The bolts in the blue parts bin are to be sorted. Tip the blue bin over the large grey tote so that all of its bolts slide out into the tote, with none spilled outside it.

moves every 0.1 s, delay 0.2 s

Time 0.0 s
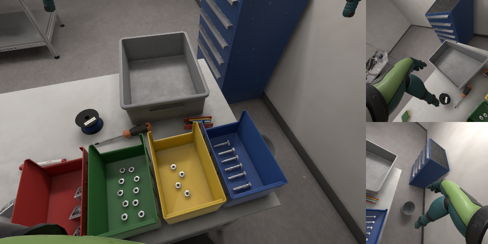C555 R568537347500600501508499600096t515488623i521606624m504606625r487607622l472604602e620538278 L447535351500600499491499400096t515512623i521394624m504394625r487393622l472396602e377503275

hold
R499504498500496500500t500506501i500494501m500494500r500494500l500496502
R498511494501490501500t500511501i500489501m500488500r500488500l500491504
R497517491501486502500t500511501i500488501m500488500r500488500
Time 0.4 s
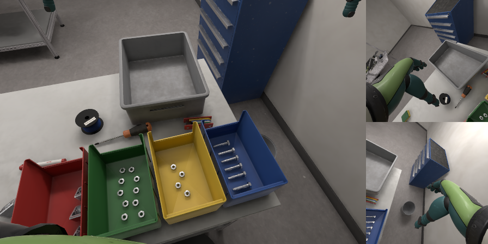C555 R568537347500600501505499600096t515489623i521604625m504605625r487605622l472603603e621538278 L447535351500600499491499400096t515512623i521394624m504394625r487393622l472396602e377503275

R497520489501484502500t500512500i500488500m500488500r500488500
R496521488501483502500t500512500i500489500m500488500r500488500l501495503
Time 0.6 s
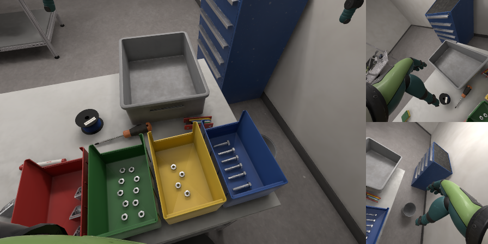C555 R567541345498600502495498600082t515498624i521595626m504596625r488596622l472597606e623542276 L447535351500600499491499400096t515512623i521394624m504394625r487393622l472396602e377503275

R497520486501482502500t500512500i500489500m500488500r500488500l501491503
R498520486501481502500t500512500i500489500m500488500r500488500l501487503
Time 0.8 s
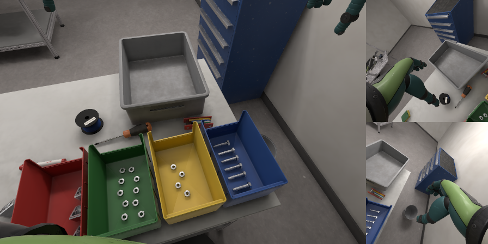C555 R566546343497600502482497598069t515505624i521588626m504589625r488589622l472595607e626547272 L447535351500600499491499400096t515512623i521394624m504394625r487393622l472396602e377503275

R497520486502482502500t500504500i500498500m500499500r500495500l500490501
R497520487502482502500t501516498i500493499m500497499r500496500l500492500
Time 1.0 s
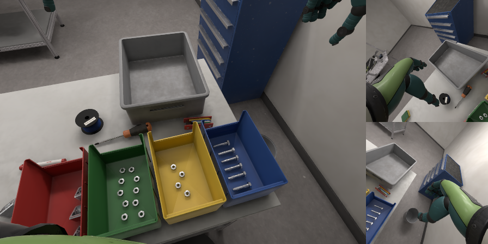C555 R565551339495600503465495594051t515513624i521580626m504580625r488580622l473585609e628551269 L447535351500600499491499400096t515512623i521394624m504394625r487393622l472396602e377503275

R497521488501482502500t500501500i500496500m500496500r500497500l500498500
R497521488501482502500t500502500i500496500m500495500l500497500
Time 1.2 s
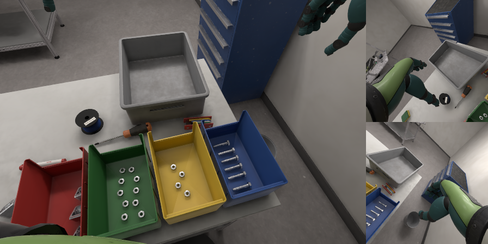C555 R565554336494600504456494589049t515516624i521580625m504581625r488579622l473581609e630555265 L447535351500600499491499400096t515512623i521394624m504394625r487393622l472396602e377503275

R497522487501481502500t500503500i500497500m500499500
R497521487501481502500t500499500i500501500m500499500
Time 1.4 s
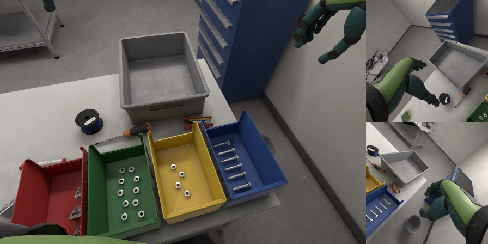C555 R564560333491600504441492580043t515518624i521576625m504577625r488577622l473579609e632559262 L447535351500600499491499400096t515512623i521394624m504394625r487393622l472396602e377503275

R497521488501482502500t500499500i500501500
R498521488501482502500i500501500
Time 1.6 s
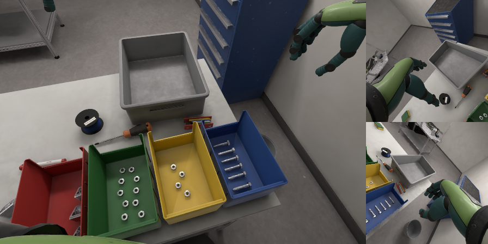C555 R563565330489599503430490571041t515520624i521575625m504577625r488576622l473578609e633563259 L447535351500600499491499400096t515512623i521394624m504394625r487393622l472396602e377503275

R498520488501482502500
R498519488500482502500
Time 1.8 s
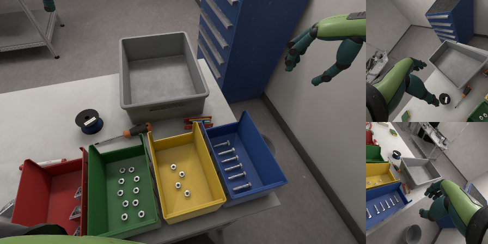C555 R562568328488599503423489563042t515518624i521576625m504576625r488576622l473578609e633566257 L447535351500600499491499400096t515512623i521394624m504394625r487393622l472396602e377503275

R498519488501482502500e501509492
R497520488501482502500
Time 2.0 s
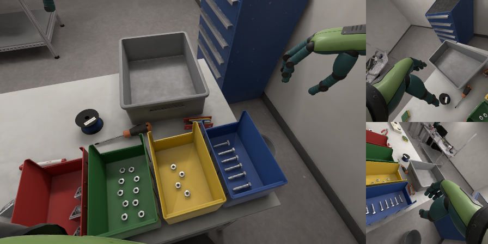C555 R562573325486599502415487551043t515518624i521576625m504576625r488576622l473578609e633569255 L447535351500600499491499400096t515512623i521394624m504394625r487393622l472396602e377503275

R496520487501482502500
R496520488501482502500
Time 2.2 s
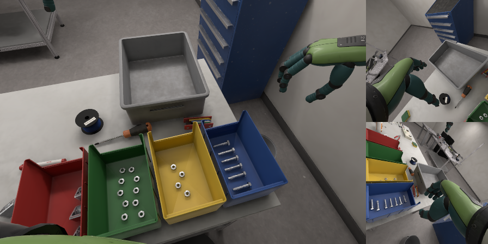C555 R561578321484599500408485536043t515518624i521576625m504576625r488576622l473578609e633571254 L447535351500600499491499400096t515512623i521394624m504394625r487393622l472396602e377503275

R497522489501482502500
R496524489501481502500
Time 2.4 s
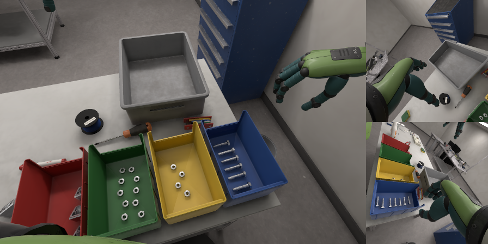C555 R560582319483598499404483523043t515518624i521576625m504576625r488576622l473578609e633574253 L447535351500600499491499400096t515512623i521394624m504394625r487393622l472396602e377503275

R495525489501481502500
R495525489501482501500
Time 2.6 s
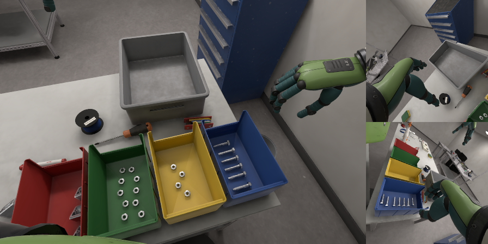C555 R559587317482598498402482512043t515518624i521576625m504576625r488576622l473578609e632577253 L447535351500600499491499400096t515512623i521394624m504394625r487393622l472396602e377503275

R496525488501482501500
R497525488501483502500
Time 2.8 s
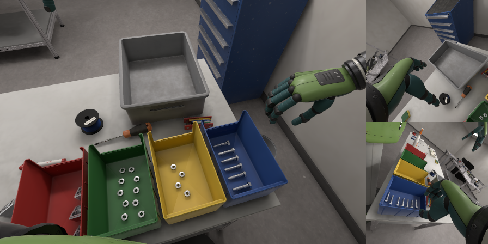C555 R558593313481598496402481494043t515518624i521576625m504576625r488576622l473578609e631580253 L447535351500600499491499400096t515512623i521394624m504394625r487393622l472396602e377503275

R497525488501483502500
R498523490501485501500
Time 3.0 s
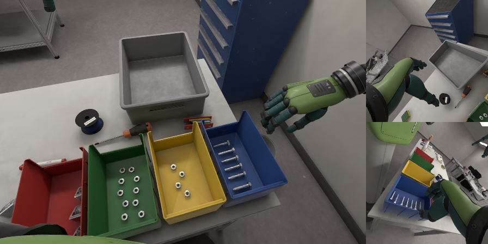C555 R557598311480598495403480485043t515518624i521576625m504576625r488576622l473578609e629583253 L447535351500600499491499400096t515512623i521394624m504394625r487393622l472396602e377503275

R499521492501488501500
R500515495500492501500
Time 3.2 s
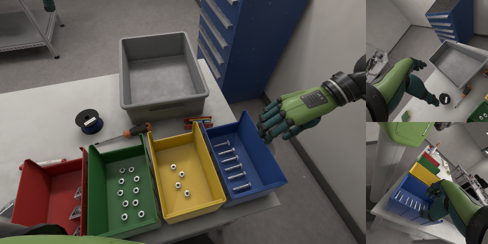C555 R557603309480598493406479473043t515518624i521576625m504576625r488576622l473578609e628585253 L447535351500600499491499400096t515512623i521394624m504394625r487393622l472396602e377503275

R500506498500496500500
hold
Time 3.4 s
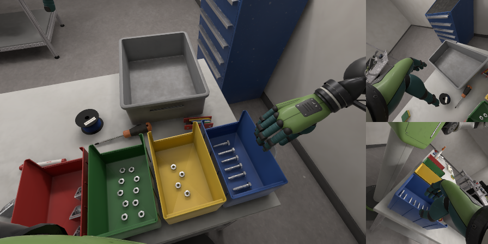C555 R557607307479598492409478466043t515518624i521576625m504576625r488576622l473578609e627587253 L447535351500600499491499400096t515512623i521394624m504394625r487393622l472396602e377503275

hold
R500503501
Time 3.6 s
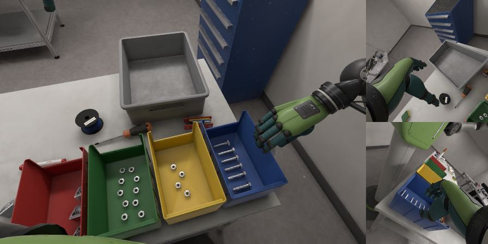C555 R557607307480598492409478466043t515518624i521576625m504576625r488576622l473578609e627587254 L447535351500600499491499400096t515512623i521394624m504394625r487393622l472396602e377503275

R499518503
R499534504e497509496
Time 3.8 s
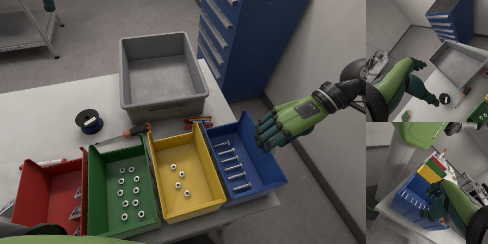C555 R557608308480598492409478466043t515518624i521576625m504576625r488576622l473578609e627587254 L447535351500600499491499400096t515512623i521394624m504394625r487393622l472396602e377503275

R500542503
R501543501
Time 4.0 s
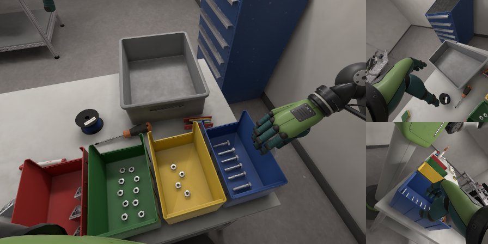C555 R557614308480598492409478466043t515518624i521576625m504576625r488576622l473578609e626589253 L447535351500600499491499400096t515512623i521394624m504394625r487393622l472396602e377503275

R500537500
R499529500
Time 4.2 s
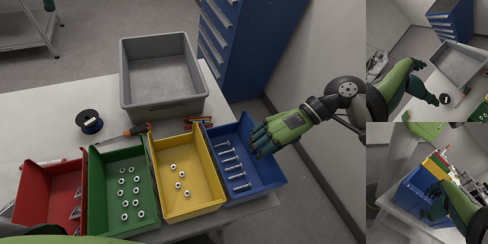C555 R557624308480598492409478466043t515518624i521576625m504576625r488576622l473578609e625592251 L447535351500600499491499400096t515512623i521394624m504394625r487393622l472396602e377503275

R500516499
hold
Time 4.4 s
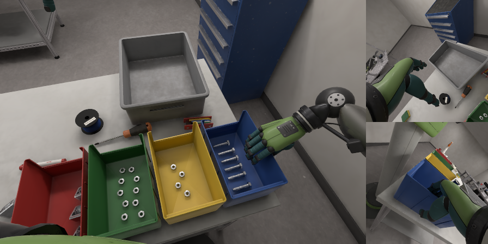C555 R557632308480598492409478466043t515518624i521576625m504576625r488576622l473578609e624595250 L447535351500600499491499400096t515512623i521394624m504394625r487393622l472396602e377503275

R500500500
hold
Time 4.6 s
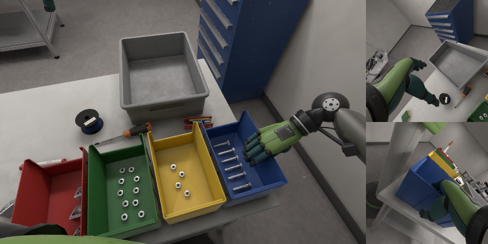C555 R557632308480598492409478466043t515518624i521576625m504576625r488576622l473578609e624595250 L447535351500600499491499400096t515512623i521394624m504394625r487393622l472396602e377503275

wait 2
Rt500504500i500495500m500495500r500495500l500495500
hold
Rt500504500i500495500m500495500r500495500l500495500
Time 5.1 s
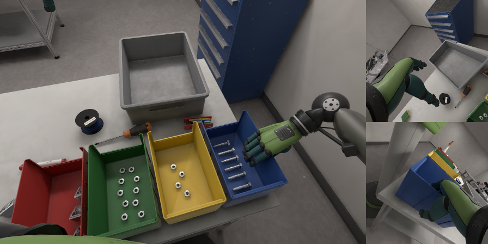C555 R557632308480598492409478466041t515519624i521575625m504575625r488575622l473577609e624595250 L447535351500600499491499400096t515512623i521394624m504394625r487393622l472396602e377503275

Rt500504500i500495500m500495500r500495500l500495500
Ri500495500m500495500r500495500l500495500
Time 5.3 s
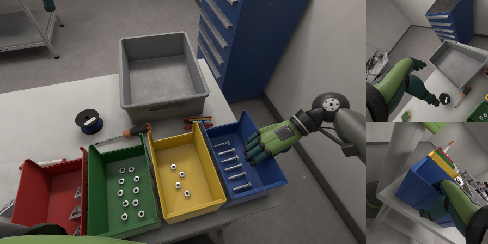C555 R557632308480598492409478466035t515521624i521571625m504572625r488572622l473574609e624595250 L447535351500600499491499400096t515512623i521394624m504394625r487393622l472396602e377503275

Rt500504500i500495500m500495500r500495500l500495500
Rt500504500i500495500m500495500r500495500l500495500
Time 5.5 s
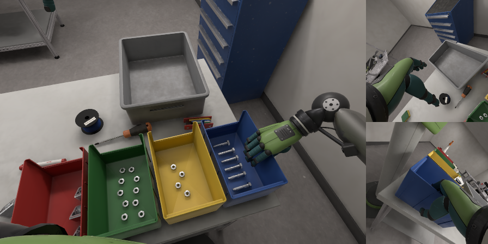C555 R557632308480598492409478466031t515523624i521569625m504569625r488569622l473571609e624595250 L447535351500600499491499400096t515512623i521394624m504394625r487393622l472396602e377503275

Rt500504500i500495500m500495500r500495500l500495500
Rt500504500i500495500m500495500r500495500l500495500
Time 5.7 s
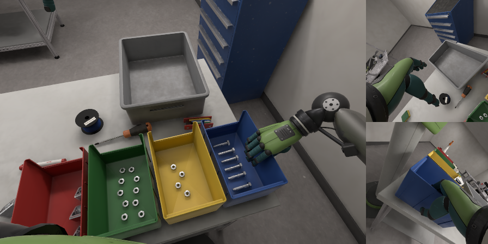C555 R557632308480598492409478466024t515526624i521565625m504565625r488565622l472567609e624595250 L447535351500600499491499400096t515512623i521394624m504394625r487393622l472396602e377503275

Rt500504500i500495500m500495500r500495500l500495500
Rt500504500i500495500m500495500r500495500l500495500
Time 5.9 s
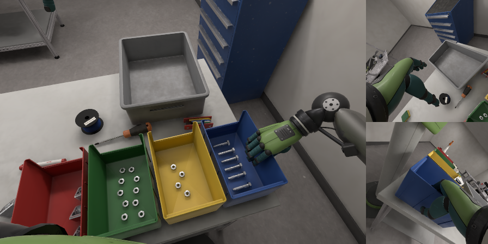C555 R557632308480598492409478466020t515527624i521563625m504563625r488563622l472565609e624595250 L447535351500600499491499400096t515512623i521394624m504394625r487393622l472396602e377503275

Rt499504500i500495500m500495500r500494500l500495500
Rt499504500i500495500m500495500r500494500l500495500
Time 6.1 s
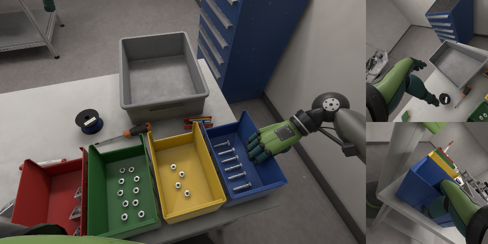C555 R557632308480598492409478466013t516530624i521559625m504559625r488559622l472561609e624595250 L447535351500600499491499400096t515512623i521394624m504394625r487393622l472396602e377503275

Rt500505500i500495500m500495500r500494500l500495500
Rt500505500i500494500m500495500l500495500
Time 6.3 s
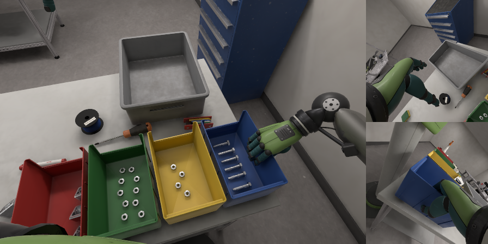C555 R557632308480598492409478466009t515532624i521557626m504557625r488556622l472559609e624595250 L447535351500600499491499400096t515512623i521394624m504394625r487393622l472396602e377503275

Rt501505499i500498499m500500499r500496500l500495500
Rt502515494i499493496m500498498
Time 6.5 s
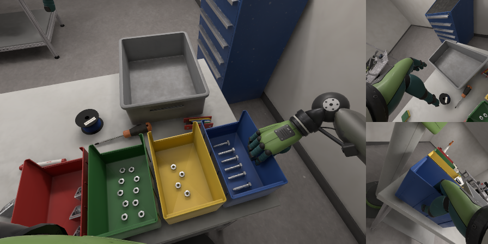C555 R557632308480598492409478466005t515533625i521554626m504554625r488553622l472556609e624595250 L447535351500600499491499400096t515512623i521394624m504394625r487393622l472396602e377503275

Rt503526488i499488493m500496497
Rt504533483i499484490m501493496
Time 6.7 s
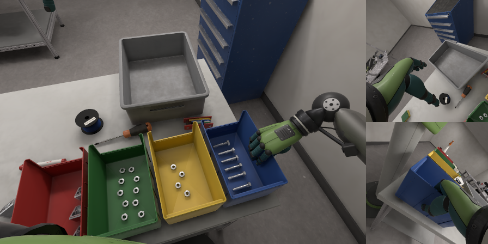C555 R557632308480598492409478466001t515536624i521551626m504553624r488550622l472552609e624595250 L447535351500600499491499400096t515512623i521394624m504394625r487393622l472396602e377503275

R500499500t503529485r501495497
Rt503529486i499480490m501492496r501493496l501498500
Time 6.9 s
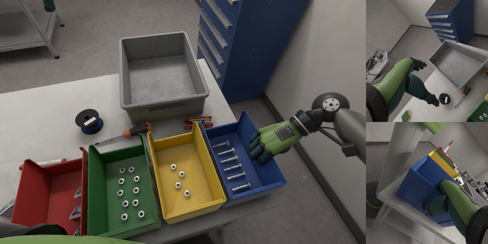C555 R557632308480598492409478466000t516539623i521552625m504552624r487551622l472552609e624595250 L447535351500600499491499400096t515512623i521394624m504394625r487393622l472396602e377503275

Rt503528486
Rr501494497
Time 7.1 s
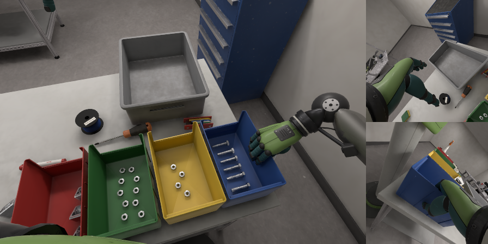C555 R557632308480598492409478466000t516540623i519552625m505551624r487550622l472551610e624595250 L447535351500600499491499400096t515512623i521394624m504394625r487393622l472396602e377503275

Rl501497499
hold
R500498501
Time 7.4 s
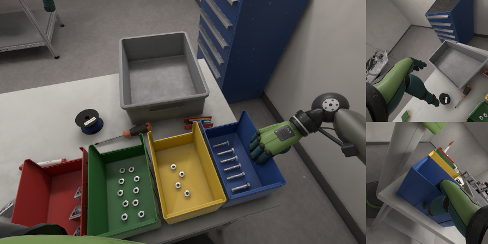C555 R557632308480598492409478465000t516540623i519552625m505551624r487550622l472551610e624595250 L447535351500600499491499400096t515512623i521394624m504394625r487393622l472396602e377503275

hold
Rm499492496l500500499
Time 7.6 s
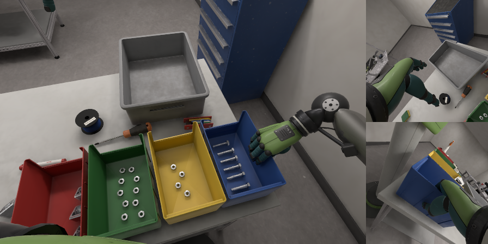C555 R557632308480598492409478465000t516540623i519552625m505551624r487549621l472549609e624595250 L447535351500600499491499400096t515512623i521394624m504394625r487393622l472396602e377503275

hold
hold
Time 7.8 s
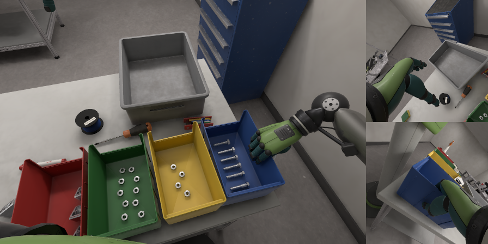C555 R557632308480598492409478466000t516540623i519552625m505551624r487549621l472549609e624595250 L447535351500600499491499400096t515512623i521394624m504394625r487393622l472396602e377503275

R502488500
R503477500
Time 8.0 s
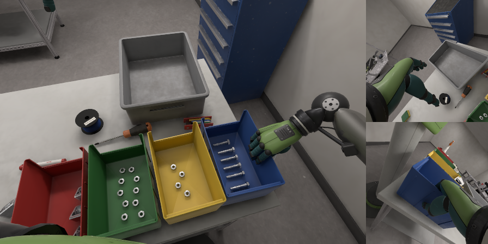C555 R557632308480598492409478466000t516540623i519552625m503551624r487549621l472550609e624595250 L447535351500600499491499400096t515512623i521394624m504394625r487393622l472396602e377503275

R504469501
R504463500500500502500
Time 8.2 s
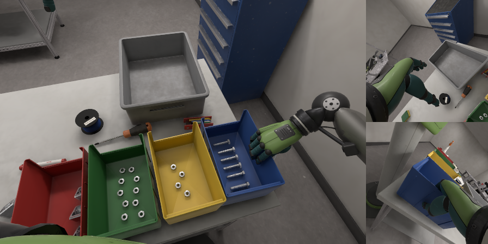C555 R557628308480598492408479466000t516540623i519552625m503550624r487548621l472550608e625593250 L447535351500600499491499400096t515512623i521394624m504394625r487393622l472396602e377503275

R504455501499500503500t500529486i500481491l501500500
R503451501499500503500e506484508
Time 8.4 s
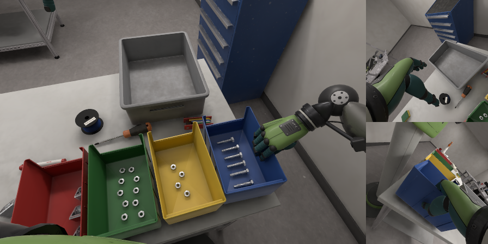C555 R558622309481598492408479466000t518539623i519552625m503550623r488548621l472550608e626591251 L447535351500600499491499400096t515512623i521394624m504394625r487393622l472396602e377503275

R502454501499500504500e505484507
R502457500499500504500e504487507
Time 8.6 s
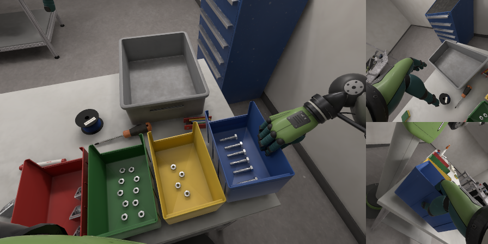C555 R559610309479597491409477466000t518539623i520551625m503549623r488548621l473550608e627587253 L447535351500600499491499400096t515512623i521394624m504394625r487393622l472396602e377503275

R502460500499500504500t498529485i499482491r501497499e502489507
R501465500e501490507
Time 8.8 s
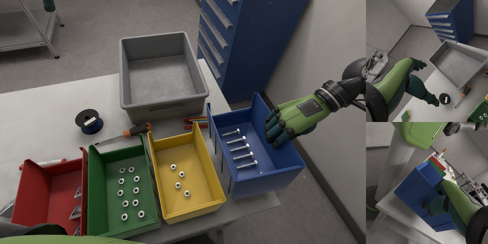C555 R559600309477597491409475466000t518539623i520551625m503549623r488548621l473550608e628584255 L447535351500600499491499400096t515512623i521394624m504394625r487393622l472396602e377503275

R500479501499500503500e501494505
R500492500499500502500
